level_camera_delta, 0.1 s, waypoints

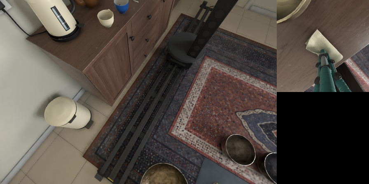R 262 467 1380, 1 100 0, 52 0 85, 5. Base. Camera 1297, 0 93 37, 100 0 0

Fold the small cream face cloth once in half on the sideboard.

R498503497500500501495
